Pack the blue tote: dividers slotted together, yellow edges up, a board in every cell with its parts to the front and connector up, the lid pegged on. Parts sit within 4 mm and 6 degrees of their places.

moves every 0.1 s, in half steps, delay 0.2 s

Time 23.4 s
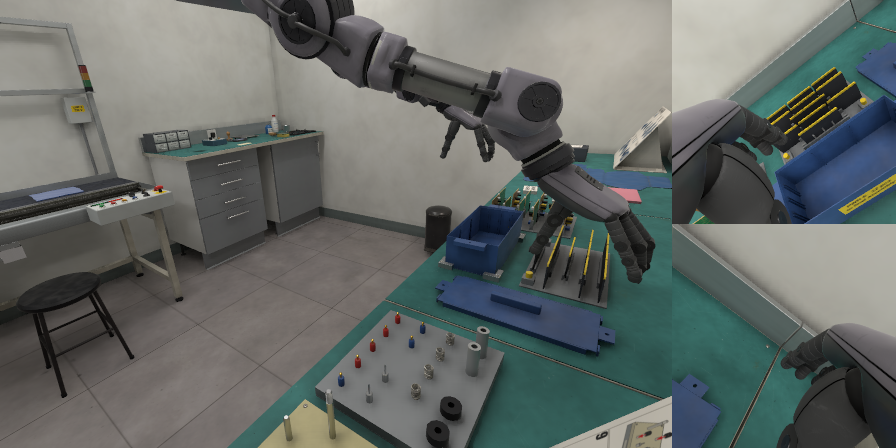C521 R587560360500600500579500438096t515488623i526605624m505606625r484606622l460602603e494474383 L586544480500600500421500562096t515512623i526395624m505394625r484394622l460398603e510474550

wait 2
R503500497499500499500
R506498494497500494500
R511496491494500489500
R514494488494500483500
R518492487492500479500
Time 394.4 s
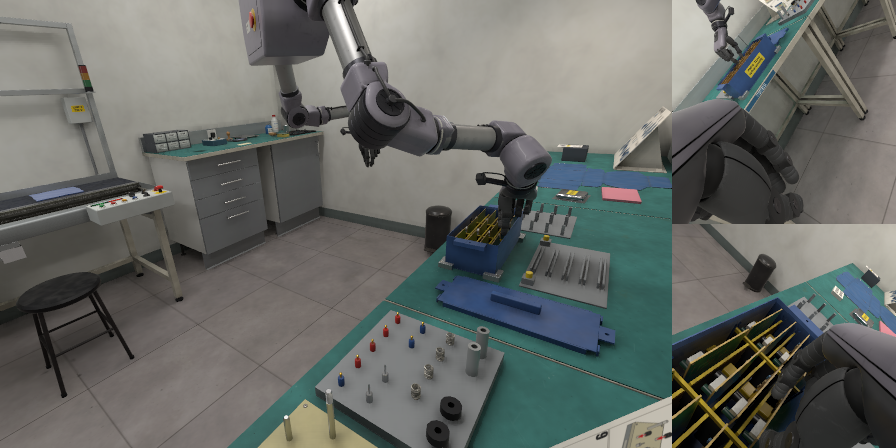C521 R602584448501600504543496590016t515525624i522568626m505543574r489540566l473538559e519511411 L531573617508599493471509595008t515465624i521442625m505442625r489460566l473462559e458515601

R503500500499510499500
hold
hold
hold
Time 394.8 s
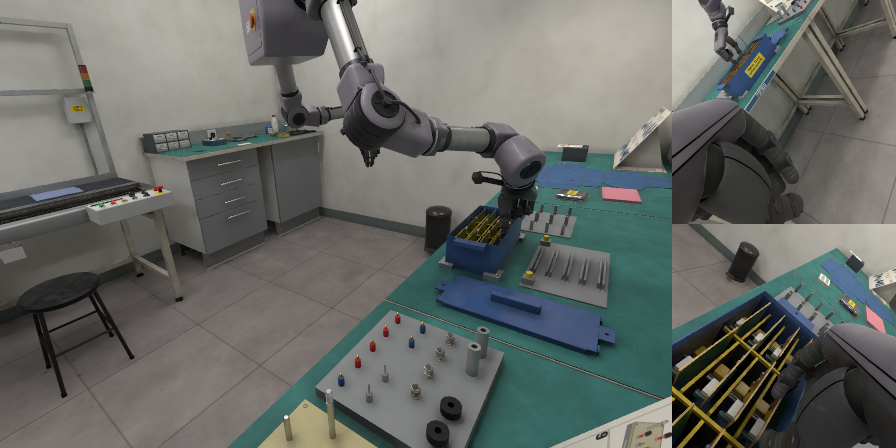C521 R603584448501600503551497586016t515525624i522568626m505543574r489540566l473538559e517511411 L531573617508599493471509595008t515465624i521442625m505442625r489460566l473462559e458515601

hold
R500502500500502500500
R501502499500504500500
R501502499500506500500
R501500499500506500500
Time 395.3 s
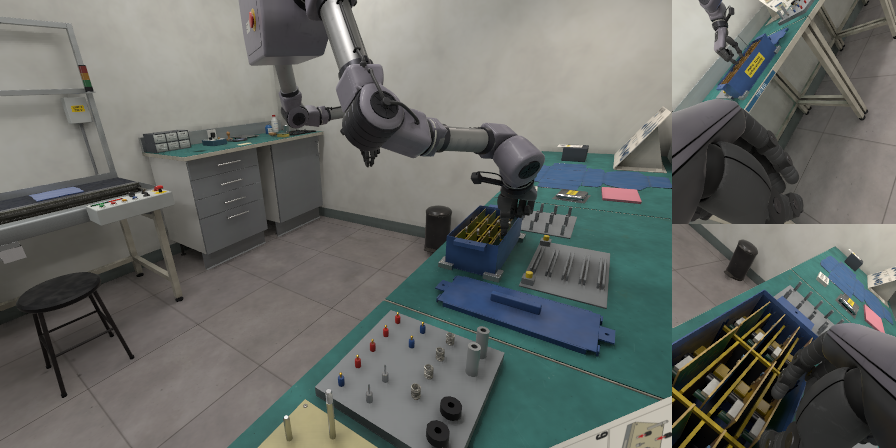C521 R603584448502600503552497585016t515525624i522568626m505543574r489540566l473538559e516511411 L531573617508599493471509595008t515465624i521442625m505442625r489460566l473462559e458515601

Ri500501500
Rt500500501
hold
hold
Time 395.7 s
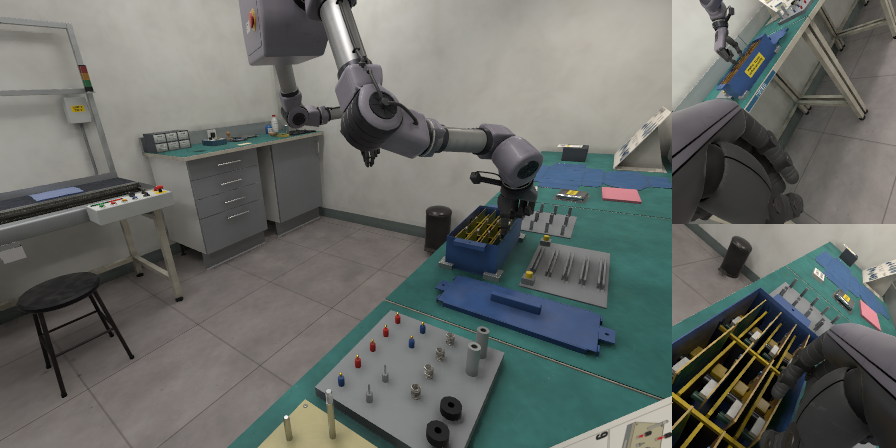C521 R603584447501600503555497584016t515525624i522568626m505543574r489540566l473538559e516512411 L531573617508599493471509595008t515465624i521442625m505442625r489460566l473462559e458515601

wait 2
R499498501
R500496503500498500500i500499500
R500494503500496500500
R500494500500494500500t501500499
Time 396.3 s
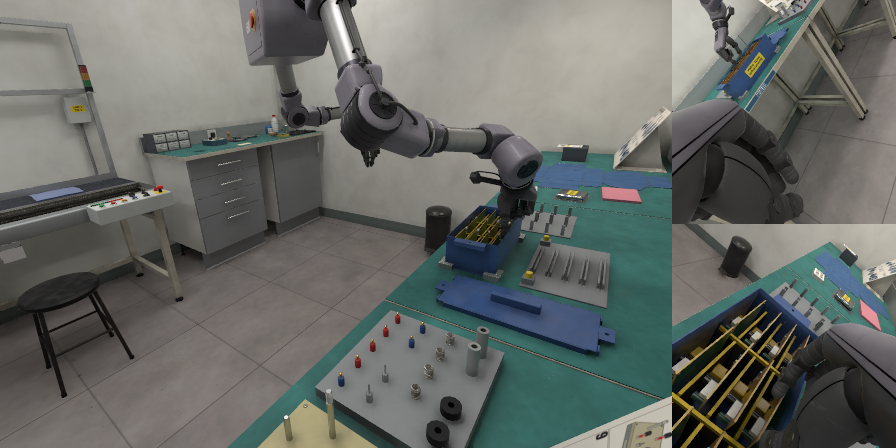C521 R603584448502600503554497584017t514525625i522569626m505543574r489540566l473538559e516512411 L531573617508599493471509595008t515465624i521442625m505442625r489460566l473462559e458515601

R499494499
R500492500
R500490503499504501500
R501492501499514501500
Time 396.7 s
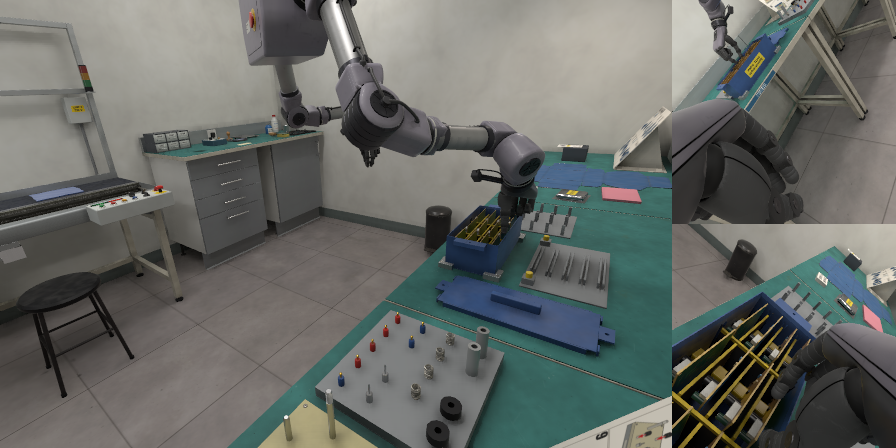C521 R603583448502600503552497585016t515525624i522568626m505543574r489540566l473538559e516511410 L531573617508599493471509595008t515465624i521442625m505442625r489460566l473462559e458515601

R501496501499526501500
R501500501499532501500
R501500501497536503500
R503500500496536502500
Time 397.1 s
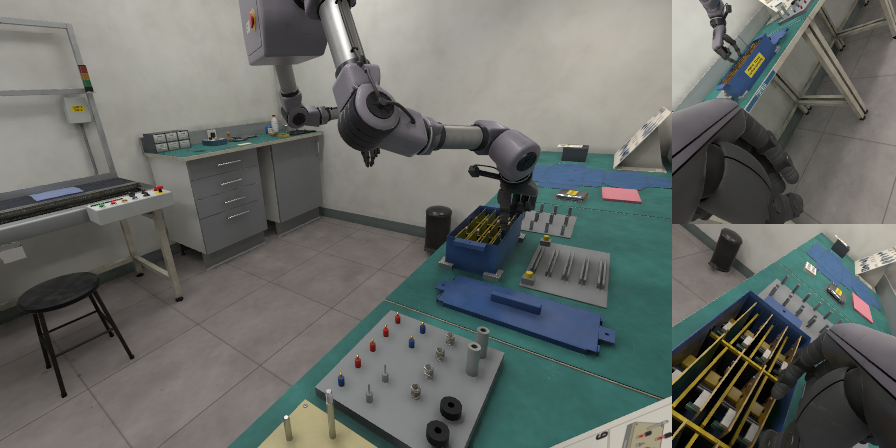C521 R603581448501600502562498578016t515525624i522568626m505543574r489540566l473538559e514511410 L531573617508599493471509595008t515465624i521442625m505442625r489460566l473462559e458515601

R503500500497536500500
R501502501497536500500
R500502500496532502500
R501502501497522503500
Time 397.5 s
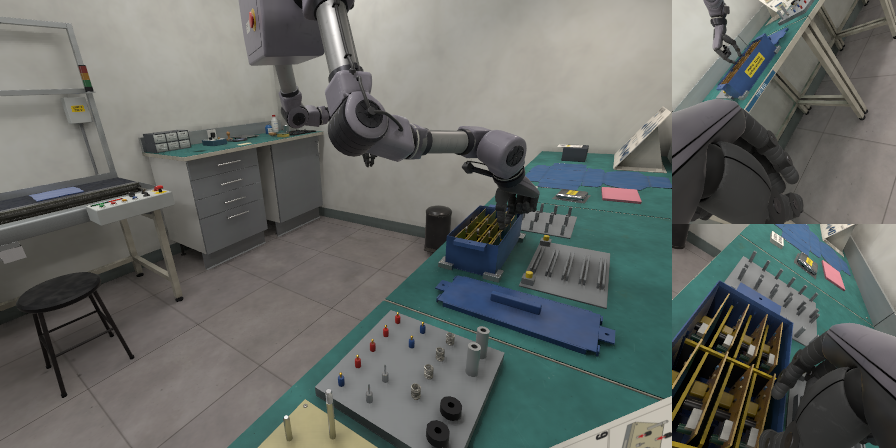C521 R604581448500600500580500560016t515525624i522568626m505543574r489540566l473538559e509514414 L531573617508599493471509595008t515465624i521442625m505442625r489460566l473462559e458515601

R503504500497510503500
hold
hold
hold
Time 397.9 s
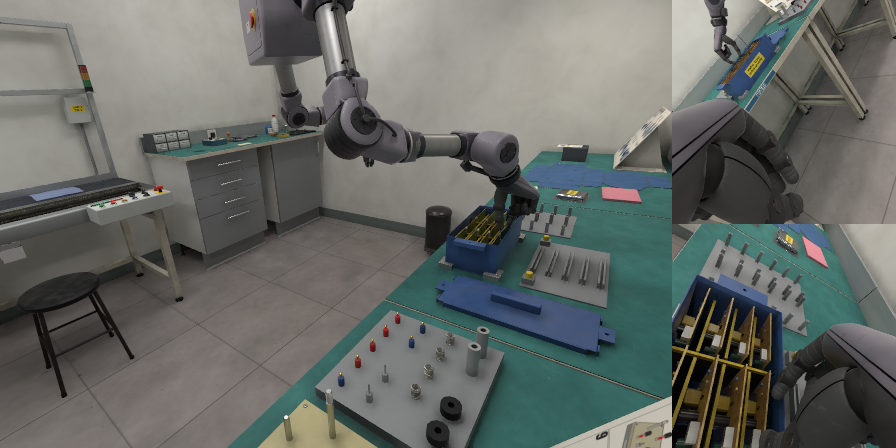C521 R604582448498600498587503549016t515525624i522568626m505543574r489540566l473538559e507516417 L531573617508599493471509595008t515465624i521442625m505442625r489460566l473462559e458515601

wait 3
R500502500
R500504500
R500504500
R500504500
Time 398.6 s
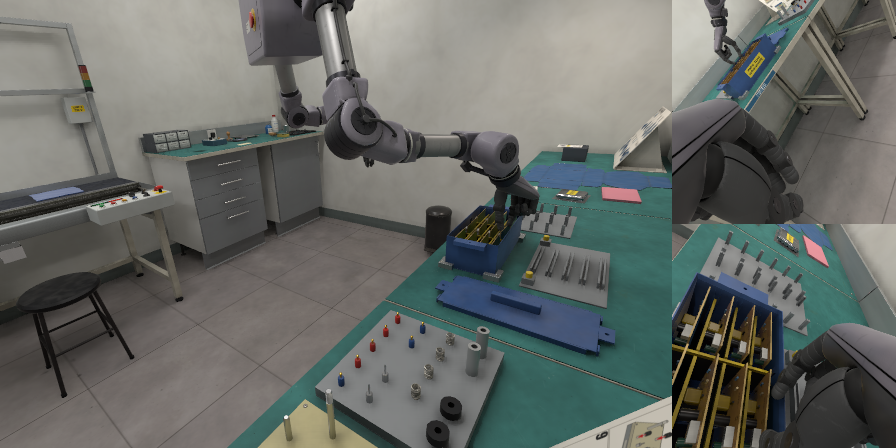C521 R604582448498600498587503549016t515525624i522568626m505543574r489540566l473538559e507517418 L531573617508599493471509595008t515465624i521442625m505442625r489460566l473462559e458515601

R500504500499498501500
R500504500
R500504500
R500504500500494500500
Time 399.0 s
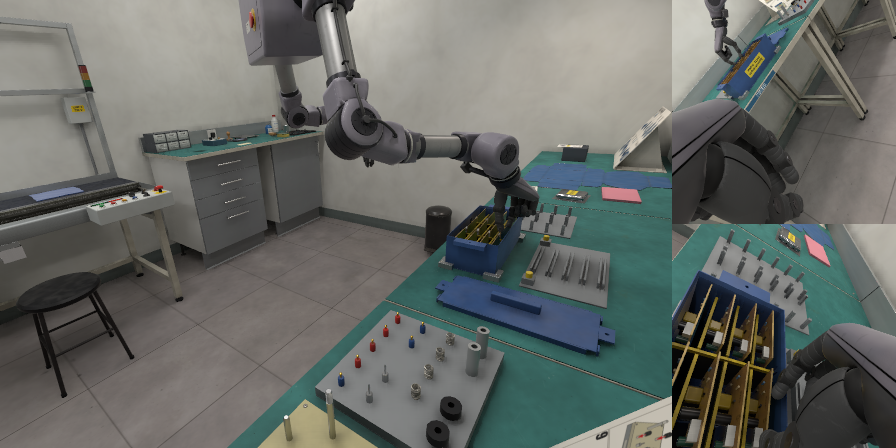C521 R604583448497600498586504550016t515525624i522568626m505543574r489540566l473538559e508517418 L531573617508599493471509595008t515465624i521442625m505442625r489460566l473462559e458515601

R500504500500490500500t499500501
R501504499500486500500
R501504499500488500500t499501501
R501506499500490500500
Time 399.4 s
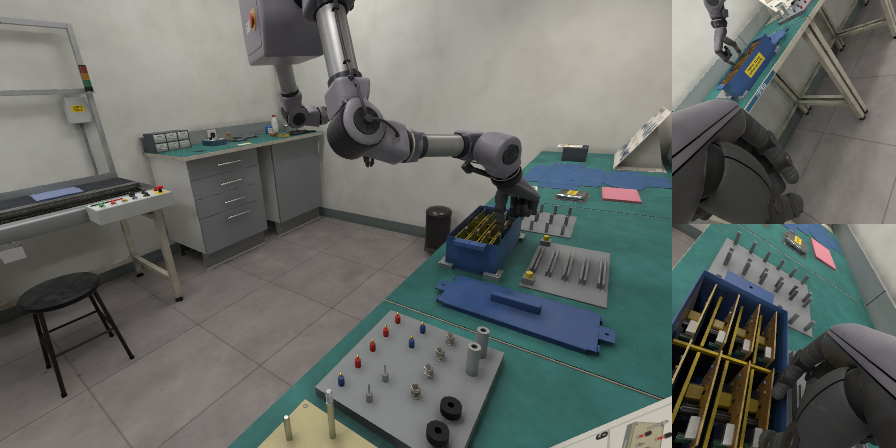C521 R604583448497600497584504554016t515524624i522568626m505543574r489540566l473538559e509517418 L531573617508599493471509595008t515465624i521442625m505442625r489460566l473462559e458515601

R500506500501494499500
Ri500501500
hold
Rt500502499
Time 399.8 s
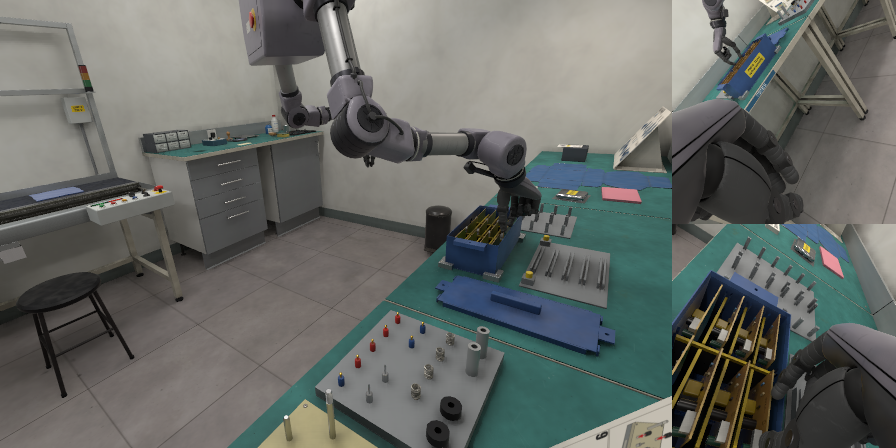C521 R605583448498600497581504559017t515524625i522568626m505543574r489540566l473538559e510516417 L531573617508599493471509595008t515465624i521442625m505442625r489460566l473462559e458515601

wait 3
R496506502
R496504502t500503500
Ri500499500
hold
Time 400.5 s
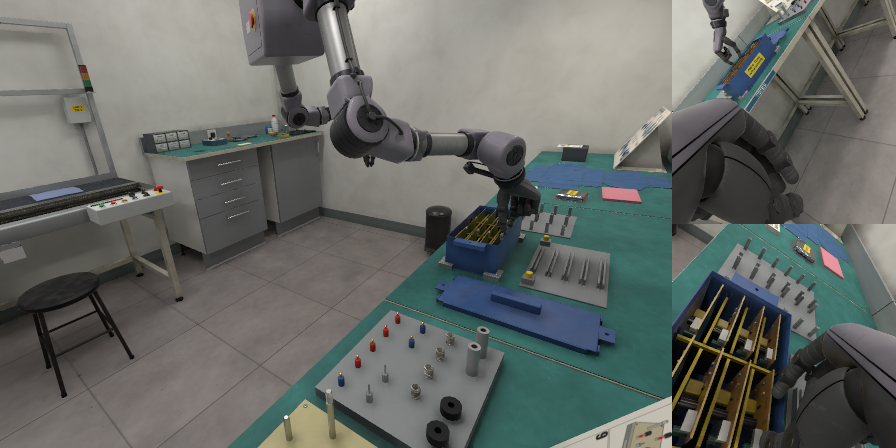C521 R605583448498600497581504559017t515524624i522569626m505543574r489540566l473538559e510516417 L531573617508599493471509595008t515465624i521442625m505442625r489460566l473462559e458515601

R499502501
hold
R497500500t501502499
R497498500
R499496499
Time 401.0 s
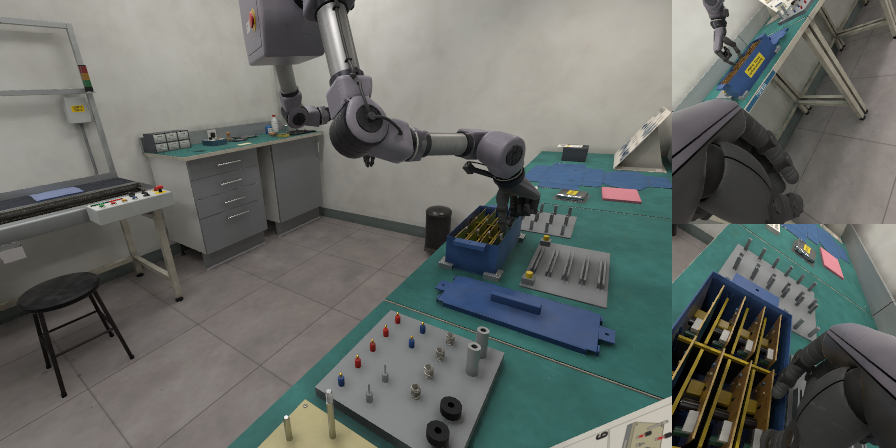C521 R605583448498600497581504559016t515525624i522569626m505543574r489540566l473538559e510516417 L531573617508599493471509595008t515465624i521442625m505442625r489460566l473462559e458515601

R503494500t500498501
R503494500
R500492500
R494488497
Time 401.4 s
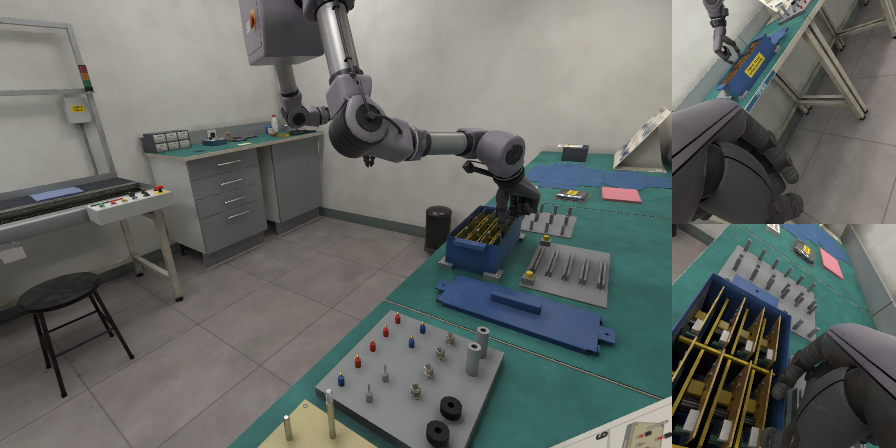C521 R605582448498600497581503559015t515526624i522568626m505543574r489540566l473538559e510516416 L531573617508599493471509595008t515465624i521442625m505442625r489460566l473462559e458515601

R491486492500496500500
R486488486501490501500
R478494476503478500500
R468498467504470498500
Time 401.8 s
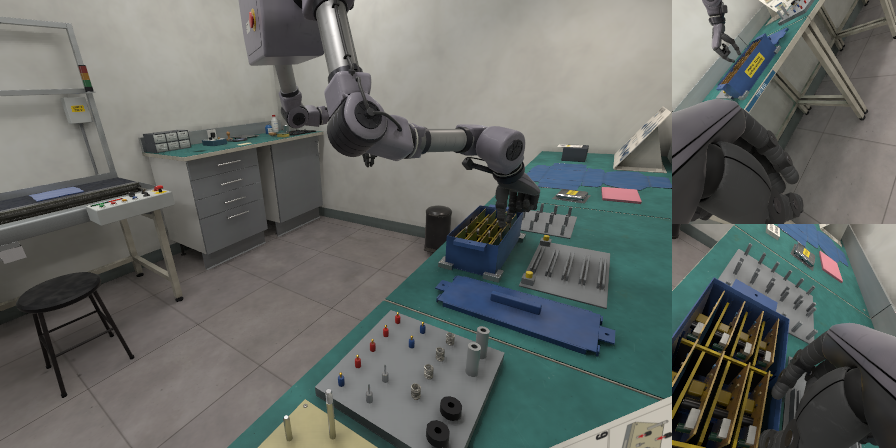C521 R603580447498600497580503561016t515525625i522568626m505543574r489540566l473538559e509514414 L531573617508599493471509595008t515465624i521442625m505442625r489460566l473462559e458515601

R465500461504464498500
R465500461504464498500
R468500461504462498500
R469500462504464498500
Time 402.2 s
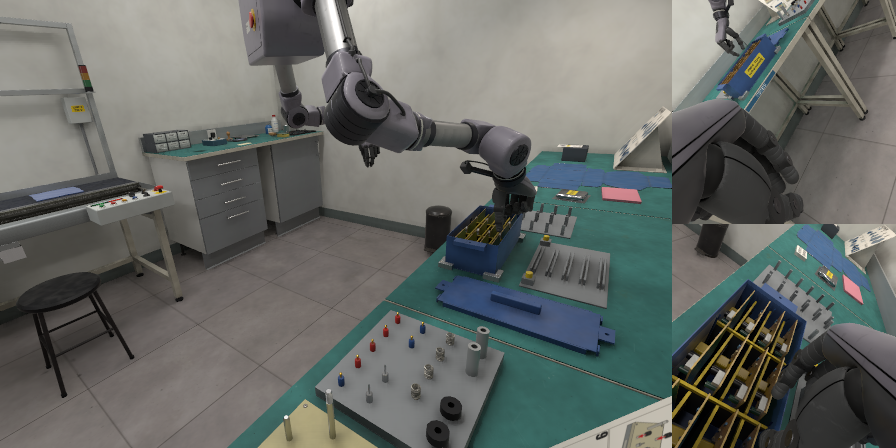C521 R597579440499600499565501576016t515525625i522568626m505543574r489540566l473538559e509507403 L531573617508599493471509595008t515465624i521442625m505442625r489460566l473462559e458515601

R471500464504466498500
R472504468504470498500
R483510481503482500500
R493512493
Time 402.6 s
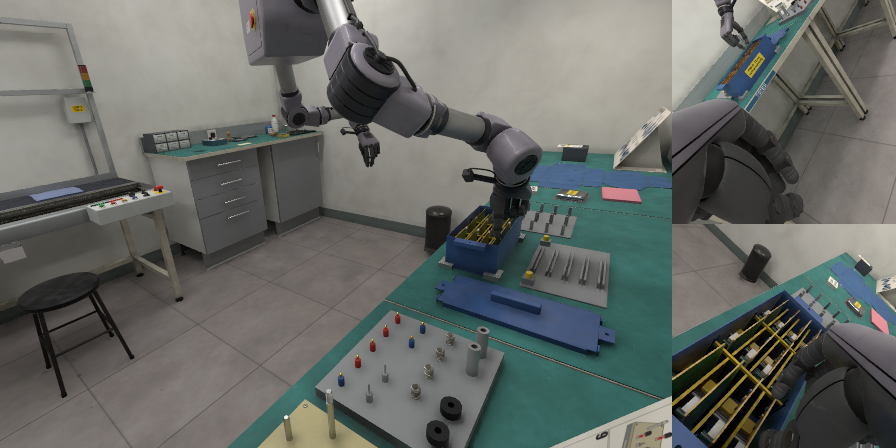C521 R591579433501600501544498590016t515525625i522568626m505543574r489540566l473538559e511497393 L531573617508599493471509595008t515465624i521442625m505442625r489460566l473462559e458515601

R499512501
R500508500
hold
hold
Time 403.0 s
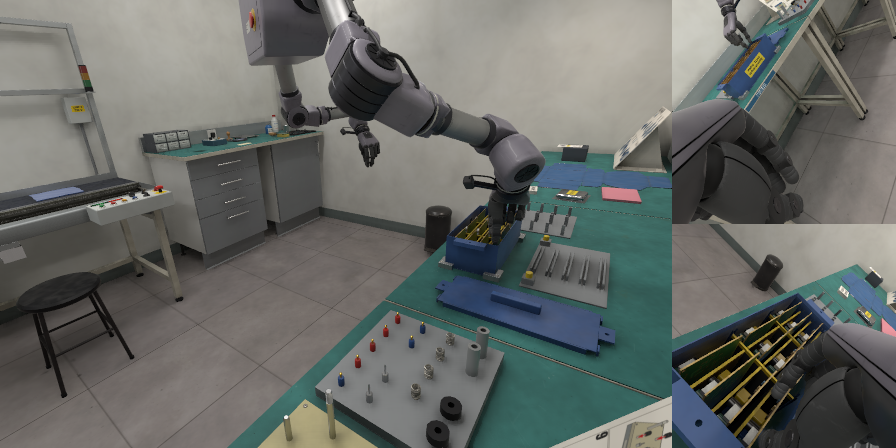C521 R589581431501600503539497592016t515525625i522568626m505543574r489540566l473538559e512496392 L531573617508599493471509595008t515465624i521442625m505442625r489460566l473462559e458515601

hold
R501502501
hold
R500506500
R500508500
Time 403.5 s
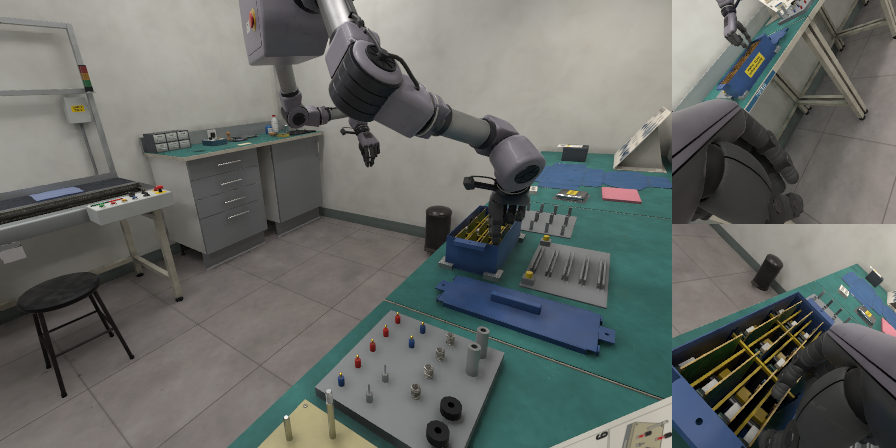C521 R589582431501600502539497592016t515525625i522568626m505543574r489540566l473538559e512497392 L531573617508599493471509595008t515465624i521442625m505442625r489460566l473462559e458515601

R500508500501500499500
R500508500
R501506499500504500500
R503504500501510501500
